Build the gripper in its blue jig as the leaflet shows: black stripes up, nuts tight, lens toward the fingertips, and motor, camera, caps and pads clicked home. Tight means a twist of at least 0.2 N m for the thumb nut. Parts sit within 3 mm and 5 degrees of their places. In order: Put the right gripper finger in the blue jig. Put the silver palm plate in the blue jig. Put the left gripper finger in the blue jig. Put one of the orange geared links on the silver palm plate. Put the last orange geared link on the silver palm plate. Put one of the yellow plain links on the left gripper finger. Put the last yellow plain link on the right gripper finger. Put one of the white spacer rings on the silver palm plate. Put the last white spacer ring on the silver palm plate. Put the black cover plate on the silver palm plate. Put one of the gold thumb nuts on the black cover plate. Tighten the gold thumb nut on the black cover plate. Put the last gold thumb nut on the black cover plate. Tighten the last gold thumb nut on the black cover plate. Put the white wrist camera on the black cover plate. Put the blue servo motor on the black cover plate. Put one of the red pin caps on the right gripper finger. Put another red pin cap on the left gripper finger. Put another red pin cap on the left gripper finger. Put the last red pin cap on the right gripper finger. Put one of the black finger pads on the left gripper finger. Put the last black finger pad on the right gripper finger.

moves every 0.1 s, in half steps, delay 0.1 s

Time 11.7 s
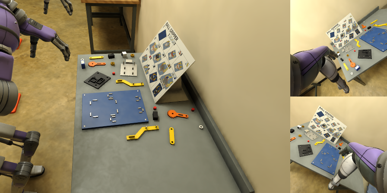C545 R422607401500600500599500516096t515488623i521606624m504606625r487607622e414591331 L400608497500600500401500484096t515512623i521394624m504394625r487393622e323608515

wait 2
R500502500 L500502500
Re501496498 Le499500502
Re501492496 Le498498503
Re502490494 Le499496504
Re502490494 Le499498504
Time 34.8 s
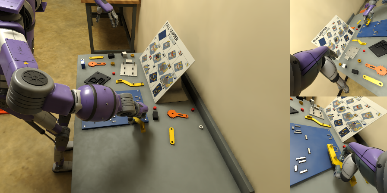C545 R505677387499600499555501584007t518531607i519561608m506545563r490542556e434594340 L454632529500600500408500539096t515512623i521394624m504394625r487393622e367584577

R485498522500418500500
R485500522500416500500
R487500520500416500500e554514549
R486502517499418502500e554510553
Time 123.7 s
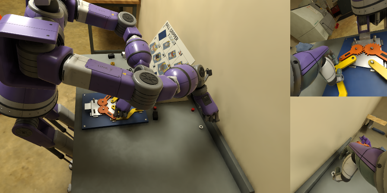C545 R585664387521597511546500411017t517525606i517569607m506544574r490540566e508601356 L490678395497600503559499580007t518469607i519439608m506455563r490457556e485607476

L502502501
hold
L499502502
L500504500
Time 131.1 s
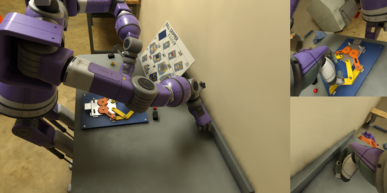C545 R584681387522597511546500411005t518532606i518559608m507544566r490541559e506610361 L486666424497600501520500598016t517475607i517431608m506456574r490460566e470594511

hold
hold
hold
R490484493500502500500e502484482
R478468483500504500500e502474458
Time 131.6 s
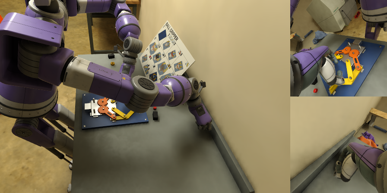C545 R584681387521597512546500411005t518532607i518559609m507544566r490541559e506610361 L486666424496600501520500598016t517475607i517431608m506456574r490460566e470594511

R459460468500506500500i501495497m500501499r500501499e496474430
R439458454499508502500t500504498e490476411
R430448443499510502500i501494496m500501498r500501498e483470404 L500500500
R429446437499512502500t500505497i501493496r500501498e475468408
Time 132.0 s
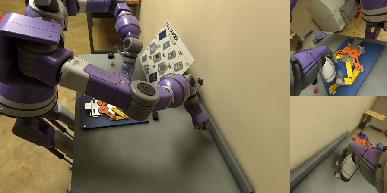C545 R576673381522597510542500409005t518532607i519559608m506544565r490542558e505605346 L486666424496600501520500598016t517475607i517431608m506456574r490460566e470594511

R433452443499510502500t500506497i501492496
R440462453501508503500m500500499
R457482464501506503500i502491495
R474500475499504502500t500507496
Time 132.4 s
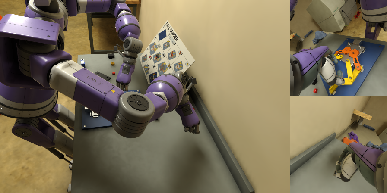C545 R561662368523597508535500406005t518532606i518560608m507545563r490543556e500599328 L486666424496600501520500598016t517475607i517431608m506456574r490460566e470594511

R486506488t500505497i502492496
Rt500503498i501495497
Rt499502499i500495498m500500501
Rr500500501
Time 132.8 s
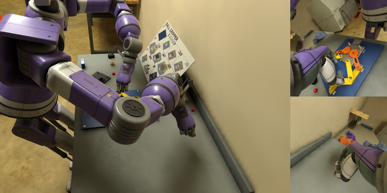C545 R557662365523597508533500406005t518532606i519560608m507545563r490543556e497599325 L486666424496600501520500598016t517475607i517431608m506456574r490460566e470594511

Rm500500502
Ri501495497 B498503500
B494507500
R497498501 B490511500
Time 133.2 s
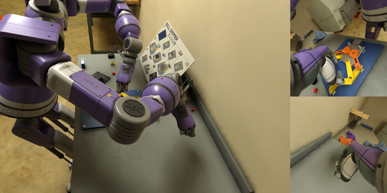C545 R557662365522597508533500406005t517532607i518560609m507545565r490543557e497599325 L486666424496600501520500598016t517475607i517431608m506456574r490460566e470594511

B486515501
B482519501
B479523501
B476526500
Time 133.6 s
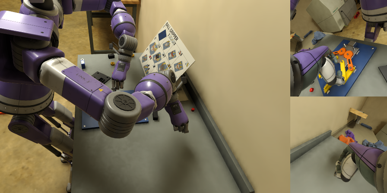C545 R549662371522597508534500406005t517532607i518560608m507545565r490543557e487599332 L477666430496600501520500598016t517475607i517431608m506456574r490460566e459594519

B474529500
B471532501
B470533501
B468535501
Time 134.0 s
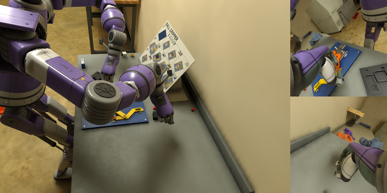C545 R534662382522597508534500406005t517532607i518560608m507545565r490543557e472599343 L463666441496600501520500598016t517475607i517431608m506456574r490460566e444594530

B467536501
B465537501
B466537501
B466537501
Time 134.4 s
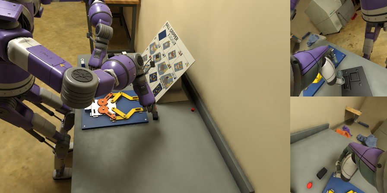C545 R516662395522597508534500406005t517532607i518560608m507545565r490543557e454599356 L445666454496600501520500598016t517475607i517431608m506456574r490460566e426594542

B468535501
B469534501
B471532501
B473530501
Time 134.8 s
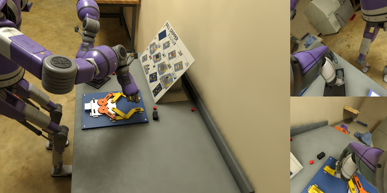C545 R499662408522597508534500406005t517532607i518560608m507545565r490543557e438599369 L427666466497600501519500598016t517475607i517431608m506456574r490460566e408594555

B476526501
B479523501
B481520500
B485516500
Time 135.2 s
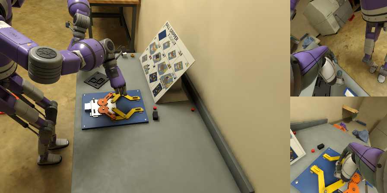C545 R487662417522597508535500406005t517532607i518560608m507545565r490543557e426599377 L415666475497600501519500598016t517475607i517431608m506456574r490460566e397594563

B489512500
B494508500
B497503500
hold
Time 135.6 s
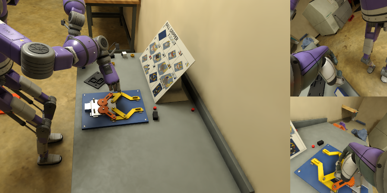C545 R481662421522597508535499406005t517532607i518560608m507545565r490543557e422599380 L409666479497600501519500598016t517475607i517431608m506456574r490460566e393594566

hold
hold
hold
R490498491500502500500 L505488513500494500500
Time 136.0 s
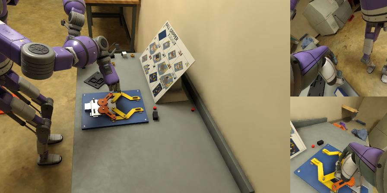C545 R482662420522597508535500406005t517532607i518560608m507545565r490543557e422599380 L410666478496600501519500598016t517475607i517431608m506456574r490460566e393594565

R475500476500504500500 L511476529500488500500
R456508458500506500500 L516478554500480500500
R440518443499510502500 L518484577500470500500
R430524436499512502500 L516486595500462500500e421482563
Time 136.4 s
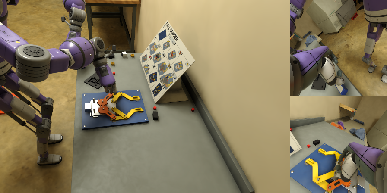C545 R476663415523597507532499405005t517532607i518560608m507545565r490543557e419599374 L412663485497600501510500599016t517475607i517431608m506456574r490460566e387592571

R427526436499512502500t500502498r500499501 L511486602500458500500e410480562
R433528443499510502500 L507488608501454498500e399484557
R448526455500508500500 L499490608501456498500e395490548
R465526469500506500500t500502499 L496488610500454500500e387490542
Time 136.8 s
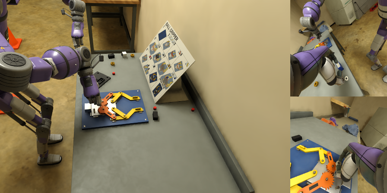C545 R461668402522597505524499403005t517532606i518560608m507545565r490542558e409599363 L414660507497600499479500598016t517475607i517431608m506456574r490460566e368588584

R483524486 L487486602500454500500e392496528
R494512494 L477484598501456498500e385492521
R499504497 L467484596503456499500
L458486597502456501500
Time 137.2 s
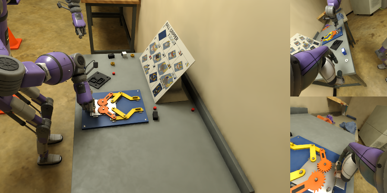C545 R456673397523597504521499402005t518532606i518560608m507545565r490542558e405600360 L410656533499600498443501582016t517475607i517431608m506456574r490460566e335587592

L452490596500456500500
L452496586500462500500
L454500568502470501500
L466510547502480501500
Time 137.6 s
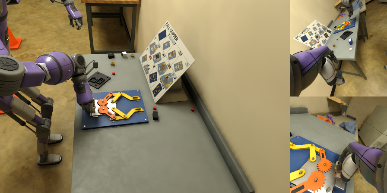C545 R456673397522597504522499402005t518532606i518560608m507545565r490542558e405600360 L400654552500600498421501561016t517475607i517431608m506456574r490460566e311587588

L482518524502490501500
L492514512502494501500
hold
hold
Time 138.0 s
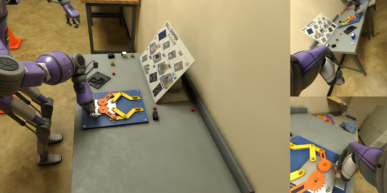C545 R456673397522597504521499402005t518532606i518560608m507545565r490542558e405600360 L396657557499600499416500554016t517475607i517431608m506456574r490460566e308587587

hold
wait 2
L503500499
R501500498
hold
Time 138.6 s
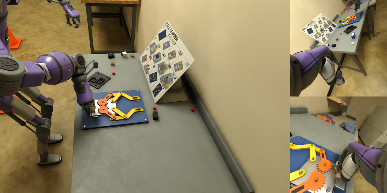C545 R456673397522597504521499402005t518532606i518560608m507545565r490542558e405600360 L396657557499600499416500554016t517475607i517431608m506456574r490460566e308587587

hold
hold
R502504501499502502500
R502508501
R499508502
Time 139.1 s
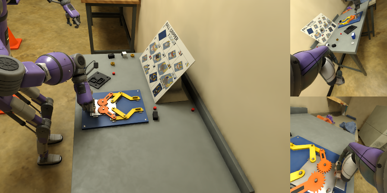C545 R457673397522598503521499402005t518532606i518560608m507545565r490542558e406601361 L396657557499600499416500554016t517475607i517431608m506456574r490460566e308587587

R500506500
R500504500
R500504500
R500506500
